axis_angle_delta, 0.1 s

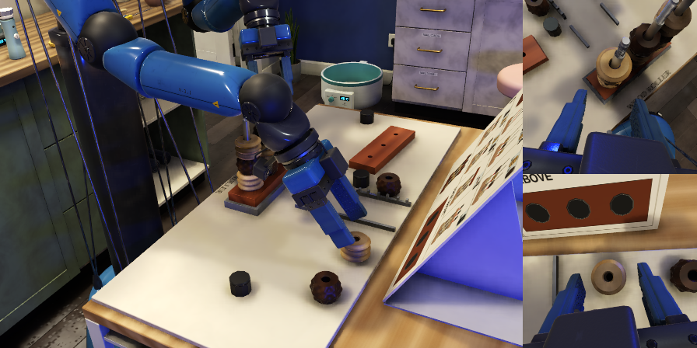R 728 -75 68, 50 21 -84, 38 -92 0, 62. L 423 79 153, 45 -31 -84, -57 -82 0, 52. Base. Camera 1149 -620 559, -64 58 -50, 70 71 -7

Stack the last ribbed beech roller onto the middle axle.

right position: -0.1 0.3 -1.0
left position: 0.9 1.5 -0.1; rotation: 0.93 0.18 -0.32 1.6; gripper: 5.5
